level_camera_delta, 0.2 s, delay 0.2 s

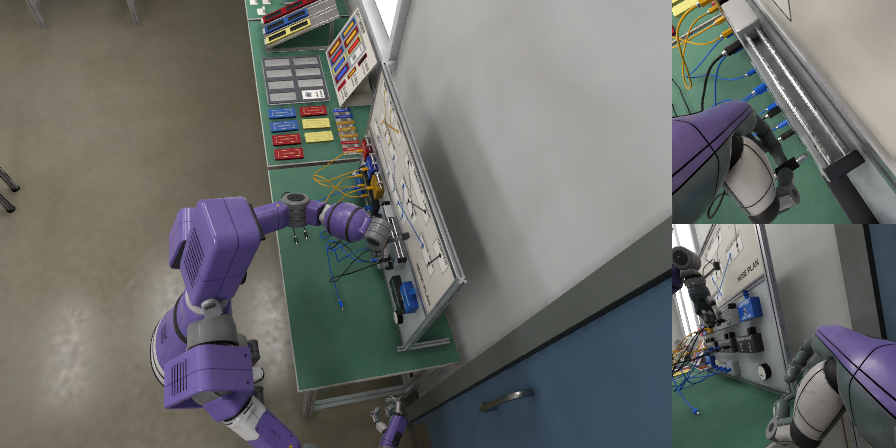R 268 1456 237, -26 50 82, 72 -47 51, 12, tips 18 28 106, 18 66 108, 6 43 74, -10 40 66. L 275 1327 658, 25 85 -46, 7 -49 -87, 0, tips 19 -35 106, 19 -55 108, 7 -45 62, -10 -43 55. Base. Camera 1576, 7 85 52, 100 -8 0

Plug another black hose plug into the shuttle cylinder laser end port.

R500500500500500500501t500500500m500500499r500500499 L506498501500500500499t501493496i501506496m500500500r500500500
